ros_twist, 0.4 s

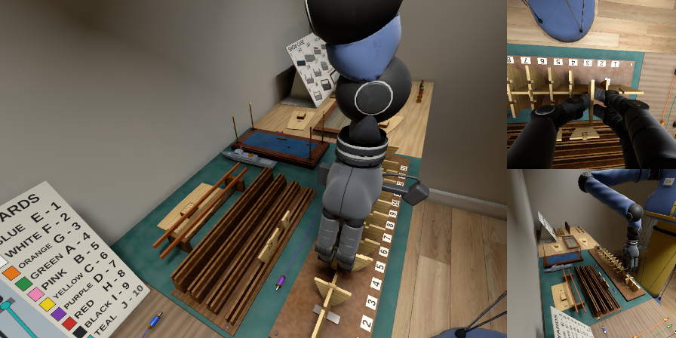R 560 63 135, 3 11 -99, 22 97 11, 0, tips 0 -11 176, 15 9 178, -15 10 178. Base. Camera 571 337 509, 34 -73 -59, -93 -34 -12

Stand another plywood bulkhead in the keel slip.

twist: {linear: {x: 0.000, y: 0.000, z: -0.030}, angular: {x: 0.00, y: 0.00, z: 0.00}}
gripper: {position: 0.000}
thumb: {thumb_x: 0.000, thumb_y: 0.000, thumb_z: 0.000}
index: {index_x: 0.000, index_y: 0.000, index_z: 0.000}
middle: {middle_x: 0.000, middle_y: 0.000, middle_z: 0.000}
cmd_vel: {linear: {x: 0.000, y: 0.000}, angular: {z: 0.000}}
